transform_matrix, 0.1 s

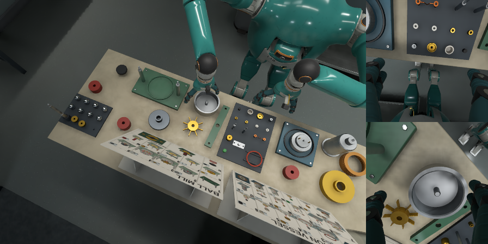R 474 -310 77, 0 0 -100, -66 76 0, 126, tips 0 -75 146, 12 74 147, -12 74 147. L 439 -10 139, 0 0 -100, 0 -100 0, 126, tips 0 75 145, 12 -74 147, -12 -74 147. Base. Camera 910 -245 917, -32 -11 -94, -34 94 0
right matrix: -0.755 -0.655 0.003 0.474 -0.655 0.755 0.003 -0.310 -0.004 0.001 -1.000 0.077; gripper: 0.126; thumb: 0.000 -0.075 0.146; index: 0.012 0.074 0.147; middle: -0.012 0.074 0.147
left matrix: 1.000 0.000 0.000 0.439 0.000 -1.000 0.000 -0.010 0.000 0.000 -1.000 0.139; gripper: 0.126; thumb: 0.000 0.075 0.145; index: 0.012 -0.074 0.147; middle: -0.012 -0.074 0.147
base: 0.000 0.000 0.000

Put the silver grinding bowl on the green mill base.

right matrix: -0.755 -0.655 0.003 0.475 -0.655 0.755 0.003 -0.307 -0.005 0.001 -1.000 0.076
